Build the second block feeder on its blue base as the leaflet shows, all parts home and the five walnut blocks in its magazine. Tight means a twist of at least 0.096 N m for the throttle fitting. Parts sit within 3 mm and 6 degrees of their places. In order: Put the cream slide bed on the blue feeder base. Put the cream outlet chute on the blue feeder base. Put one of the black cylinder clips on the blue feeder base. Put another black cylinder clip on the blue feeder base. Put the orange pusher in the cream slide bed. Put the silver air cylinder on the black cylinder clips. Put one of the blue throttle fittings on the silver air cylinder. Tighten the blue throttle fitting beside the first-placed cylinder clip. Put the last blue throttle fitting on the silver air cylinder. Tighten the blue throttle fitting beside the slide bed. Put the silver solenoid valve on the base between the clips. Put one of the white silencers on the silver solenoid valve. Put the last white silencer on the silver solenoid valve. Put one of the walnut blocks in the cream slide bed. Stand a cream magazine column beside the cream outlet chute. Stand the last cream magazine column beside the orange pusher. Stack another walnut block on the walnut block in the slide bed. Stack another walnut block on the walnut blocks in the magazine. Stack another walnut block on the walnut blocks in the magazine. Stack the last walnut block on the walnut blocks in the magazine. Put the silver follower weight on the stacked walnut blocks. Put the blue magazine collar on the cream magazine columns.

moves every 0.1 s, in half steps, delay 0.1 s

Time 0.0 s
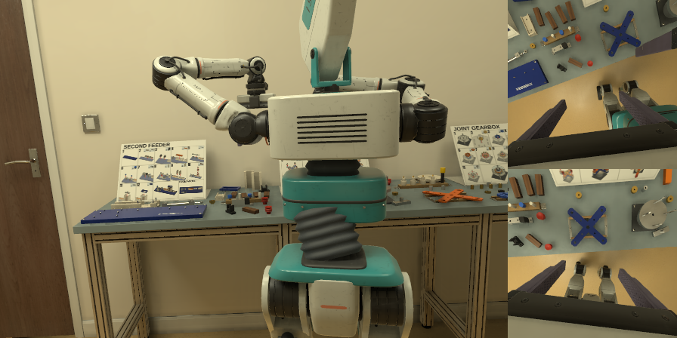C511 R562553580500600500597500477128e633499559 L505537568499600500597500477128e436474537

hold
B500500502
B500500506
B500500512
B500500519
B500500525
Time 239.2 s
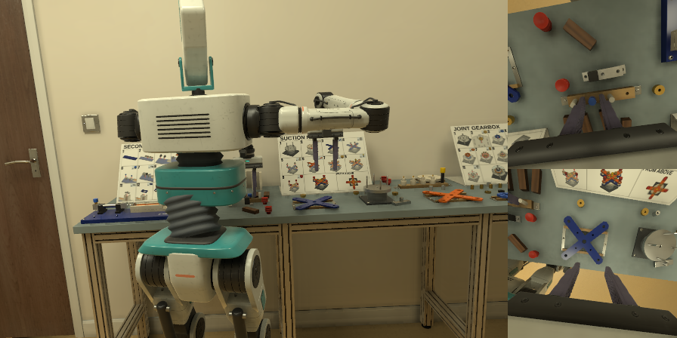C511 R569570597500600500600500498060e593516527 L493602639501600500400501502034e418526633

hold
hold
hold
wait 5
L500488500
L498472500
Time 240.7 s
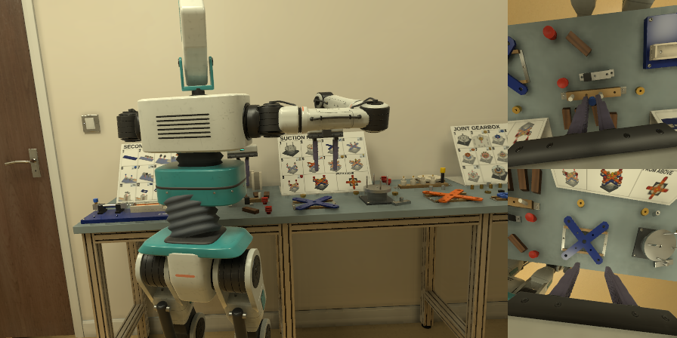C511 R569570597500600500600500498060e593516527 L484585636501600501400501493018e406517636

Re500504500 L408488484498468502500
L406500482498466502500e410496498
L406502482498466502500
L406500484498468502500
L404502482498466502500
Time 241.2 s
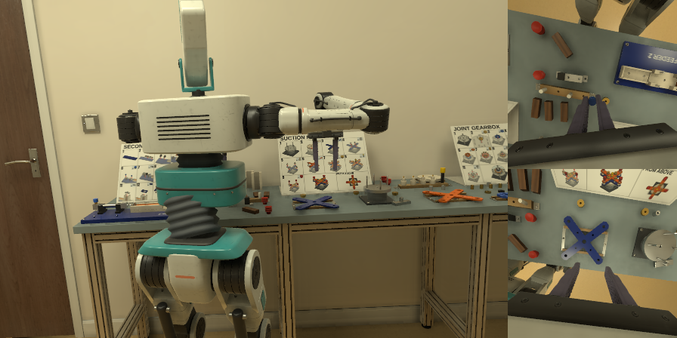C511 R569570597500600500600500498060e593517528 L459582632501600501407501463018e381516634

L404502482498466502500
L404502482498466502500
L404502482498466502500
L404500482498466502500
L402500482500468502500
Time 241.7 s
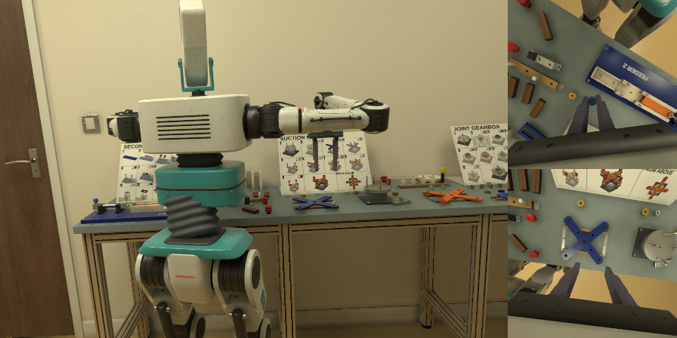C511 R569570597500600500600500498060e593517527 L432583627501600501424501435018e354516623

L402500482500468502500
L404500484498466502500
L406500484498466502500
L406500482500468500500
L408500482500468500500
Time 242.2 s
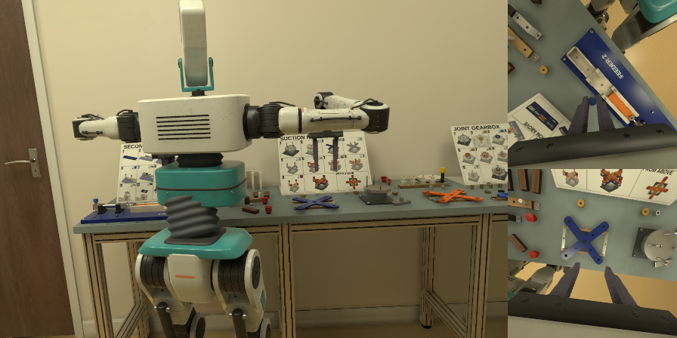C511 R569570597500600500600500498060e593517527 L405582622500600501448501415018e331516598

L406500482500466502500
L406500484498466502500
L406500482498468502500
L406500482500468502500e482500388
Re500498500 L404502482500466502500
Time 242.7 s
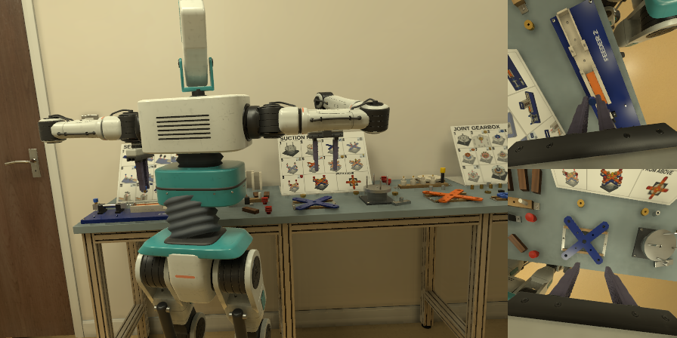C511 R569570597500600500600500498060e593517528 L379582617500600500477501403018e321515566

L410504484500468502500e498502408
L440516489500480502500
L474526497500492500500
L492520500
L498510500
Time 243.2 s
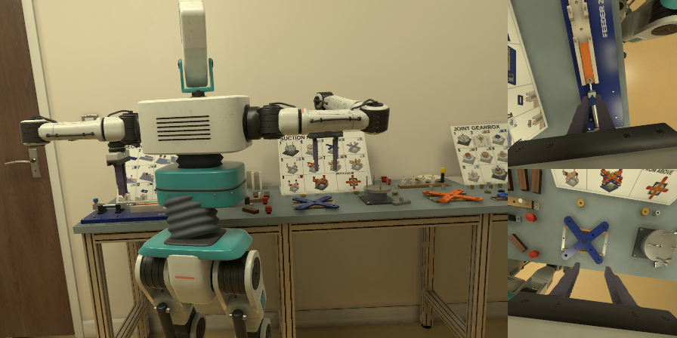C511 R569570597500600500600500498060e593517528 L362586614500600501497501400018e321514552

L500504500
hold
hold
hold
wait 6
L500504500
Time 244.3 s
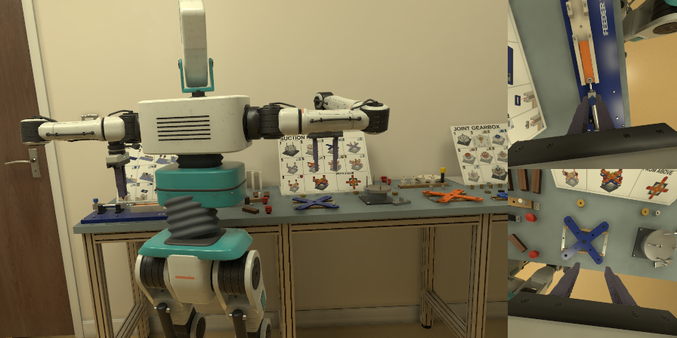C511 R569570597500600500600500498060e593517528 L362587614500600501497501400018e321514552

L498506500
L498508500
L500510500
L500510500
L500508500500498500500
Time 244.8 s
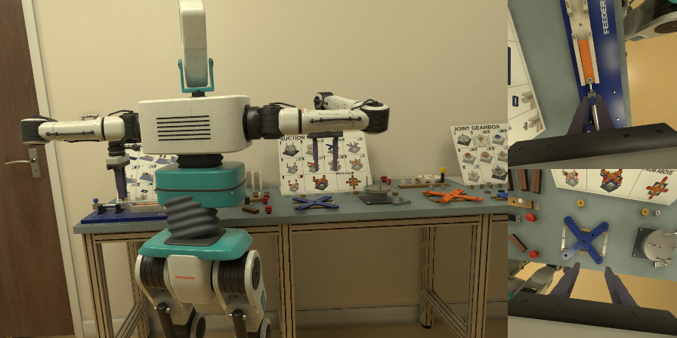C511 R569570597500600500600500498060e593517528 L362589614500600501497501400018e321514552

L500506500
L500506500
L500508498
L500508500
L500500500
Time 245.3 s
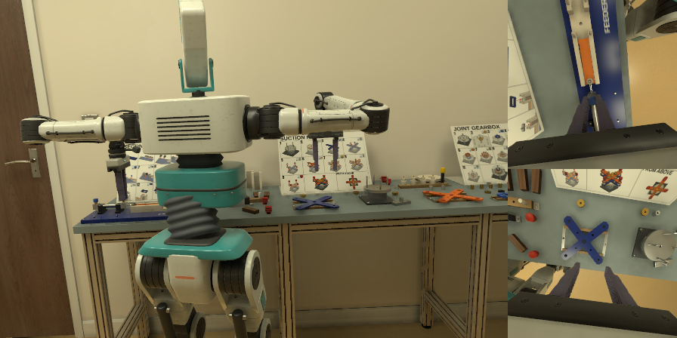C511 R569570597500600500600500498060e593517528 L362591614500600501497501400018e321514552

hold
hold
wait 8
L498500500500502500500
L498502500500514500500
L498504500500530502500
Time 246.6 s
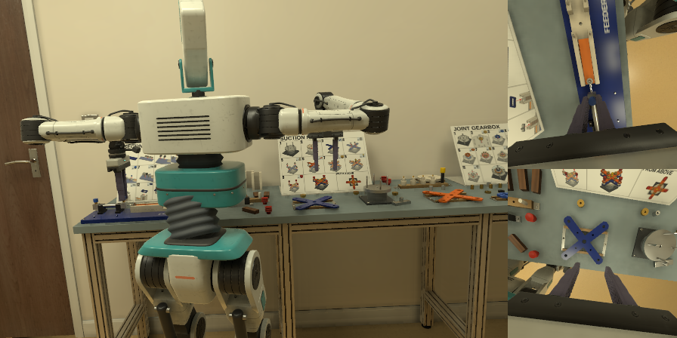C511 R569570597500600500600500498060e593517528 L362591614500600501495501400018e321514552

L500504500500556502500
L498504500500578500500
L498506500500588500500
L498504500500592500500
L498504500500594500500
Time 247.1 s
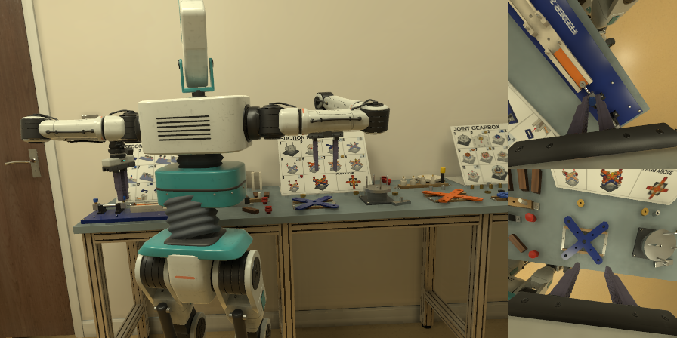C511 R569570597500600500600500498060e593517528 L362591614500600501436501423018e321512553

L498504500500592500500
L498504500500592500500
L500504500500592500500
L500504500500592500500
L500504500500592500500
